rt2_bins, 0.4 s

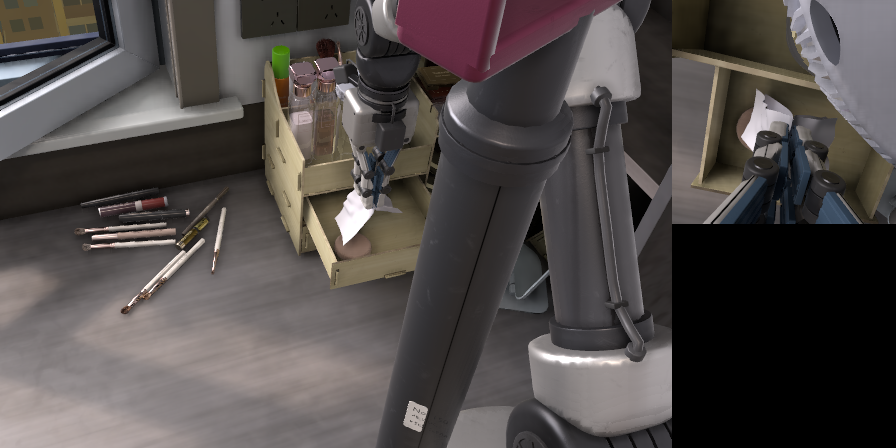R 411 332 176, 0 0 -100, 69 -73 0, 3. Camera -296 117 845, 66 24 -71, 41 -91 7

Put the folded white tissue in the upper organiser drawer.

0 129 127 118 128 128 128 243
